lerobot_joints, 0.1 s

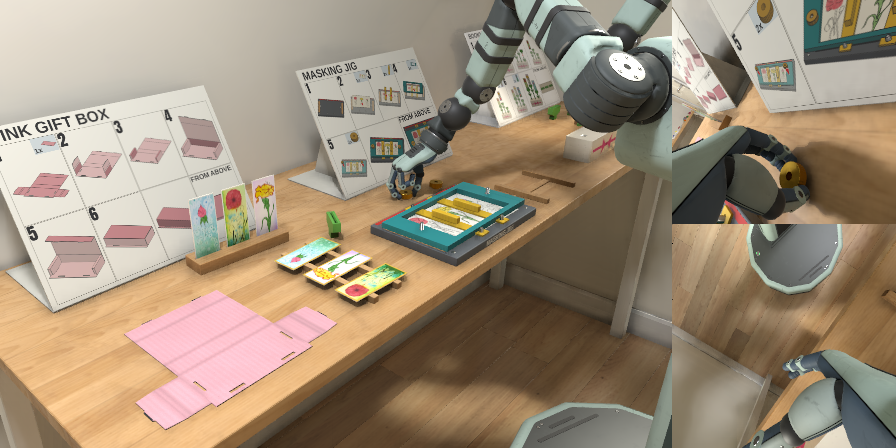R joints 144 0 27 132 48 -22 -82, 339 -273 121, 0 -93 -37, 0 37 -93, 81, tips 12 -10 103, 20 89 104, 5 90 105, -8 34 55. L joints 124 -9 -1 108 32 -10 78, 475 307 13, 0 0 -100, -22 -97 0, 23, tips 13 -21 104, 20 -56 105, 6 -57 105, -8 -34 53. Torso joints 680. Base. Camera -576 1011 531, 81 -41 -43, -45 -89 0
{"right_j1.pos": 144.1, "right_j2.pos": 0.0, "right_j3.pos": 27.1, "right_j4.pos": 131.9, "right_j5.pos": 47.8, "right_j6.pos": -22.0, "right_j7.pos": -81.7, "right_grip.pos": 100, "right_thumb_x.pos": 12.2, "right_thumb_y.pos": -10.5, "right_thumb_z.pos": 103.2, "right_index_x.pos": 19.8, "right_index_y.pos": 89.4, "right_index_z.pos": 104.2, "right_middle_x.pos": 5.3, "right_middle_y.pos": 89.5, "right_middle_z.pos": 105.4, "right_ring_x.pos": -8.3, "right_ring_y.pos": 33.6, "right_ring_z.pos": 55.5, "left_j1.pos": 123.9, "left_j2.pos": -9.4, "left_j3.pos": -0.6, "left_j4.pos": 108.2, "left_j5.pos": 31.6, "left_j6.pos": -9.7, "left_j7.pos": 77.8, "left_grip.pos": 28, "left_thumb_x.pos": 12.8, "left_thumb_y.pos": -20.9, "left_thumb_z.pos": 104.0, "left_index_x.pos": 20.2, "left_index_y.pos": -55.5, "left_index_z.pos": 105.0, "left_middle_x.pos": 5.6, "left_middle_y.pos": -57.1, "left_middle_z.pos": 104.6, "left_ring_x.pos": -8.4, "left_ring_y.pos": -33.8, "left_ring_z.pos": 52.7, "t1.pos": 680.1, "forward.pos": 0.0, "left.pos": 0.0, "turn_left.pos": 0.0}

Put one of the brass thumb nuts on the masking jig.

{"right_j1.pos": 144.1, "right_j2.pos": 0.0, "right_j3.pos": 27.1, "right_j4.pos": 132.0, "right_j5.pos": 47.8, "right_j6.pos": -22.0, "right_j7.pos": -81.6, "right_grip.pos": 99, "right_thumb_x.pos": 12.3, "right_thumb_y.pos": -10.5, "right_thumb_z.pos": 103.4, "right_index_x.pos": 19.8, "right_index_y.pos": 89.6, "right_index_z.pos": 104.1, "right_middle_x.pos": 5.2, "right_middle_y.pos": 89.3, "right_middle_z.pos": 105.3, "right_ring_x.pos": -8.3, "right_ring_y.pos": 33.5, "right_ring_z.pos": 55.9, "left_j1.pos": 126.0, "left_j2.pos": -9.5, "left_j3.pos": -0.4, "left_j4.pos": 109.3, "left_j5.pos": 31.6, "left_j6.pos": -10.6, "left_j7.pos": 77.3, "left_grip.pos": 10, "left_thumb_x.pos": 13.7, "left_thumb_y.pos": -32.9, "left_thumb_z.pos": 101.3, "left_index_x.pos": 19.1, "left_index_y.pos": -48.6, "left_index_z.pos": 103.2, "left_middle_x.pos": 5.5, "left_middle_y.pos": -51.4, "left_middle_z.pos": 102.7, "left_ring_x.pos": -8.4, "left_ring_y.pos": -33.8, "left_ring_z.pos": 50.7, "t1.pos": 680.1, "forward.pos": -0.1, "left.pos": 0.1, "turn_left.pos": 0.0}
